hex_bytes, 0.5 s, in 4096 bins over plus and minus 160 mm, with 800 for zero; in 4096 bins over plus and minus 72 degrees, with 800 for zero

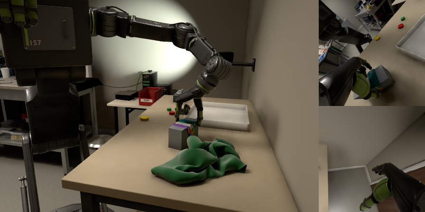R -229 -38 430, 0 100 0, 49 0 -87, 96, tips 15 -12 123, 21 106 124, 4 106 125, -13 107 122, -28 104 102. L 103 271 808, -1 100 -2, 85 0 -53, 46, tips 15 -5 124, 15 -88 125, 6 -44 70, -10 -40 61, -22 -39 56. Base. Camera 346, 0 26 97, 100 0 0

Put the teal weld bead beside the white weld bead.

8008008008008008000008008008008008008008008008008008008008008008007EA7F850E80080080087E8008008008008008008008078108018048267FD80081E800800800
